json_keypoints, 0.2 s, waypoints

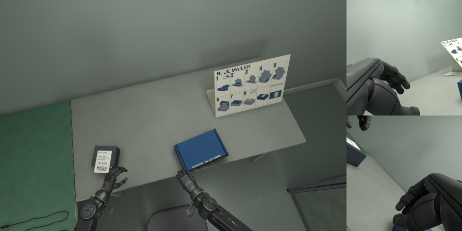R 349 -79 913, 49 23 -84, 76 36 55, 5, tips 13 30 105, 18 48 105, 4 48 105, -11 49 103, -23 51 92. L 403 169 959, 35 -67 -65, -79 16 -59, 30, tips 13 -18 105, 18 -60 105, 3 -61 105, -11 -61 102, -23 -63 92. Base. Camera 223 -58 1947, 40 -5 -92, -19 -98 -3
{"right": {"points": [289.6, -107.4, 1013.4, 339.4, -84.0, 906.0, 358.5, -75.0, 919.9], "thumb": [12.6, 30.2, 104.6], "index": [17.7, 48.2, 105.2], "middle": [3.6, 48.0, 105.4], "ring": [-10.8, 48.9, 102.5], "little": [-23.0, 50.7, 92.0]}, "left": {"points": [360.7, 249.6, 1037.2, 382.9, 173.0, 944.1, 422.5, 165.0, 973.5], "thumb": [12.8, -17.8, 104.8], "index": [17.9, -60.0, 105.3], "middle": [3.4, -60.8, 105.2], "ring": [-10.6, -61.5, 102.1], "little": [-22.9, -62.9, 92.1]}, "base": [0.0, 0.0, 0.000]}

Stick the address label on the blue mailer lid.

{"right": {"points": [289.4, -106.6, 1013.5, 339.0, -83.3, 906.0, 358.5, -74.1, 920.1], "thumb": [12.3, 30.1, 104.6], "index": [17.8, 47.6, 105.7], "middle": [3.6, 48.7, 105.2], "ring": [-10.9, 48.8, 102.5], "little": [-22.9, 50.1, 91.9]}, "left": {"points": [360.6, 250.3, 1037.1, 382.7, 173.8, 943.9, 422.4, 165.8, 973.4], "thumb": [13.5, -18.1, 104.4], "index": [17.9, -60.2, 105.3], "middle": [2.6, -60.9, 105.2], "little": [-22.9, -63.6, 92.1]}, "base": [11.2, 52.3, -0.003]}
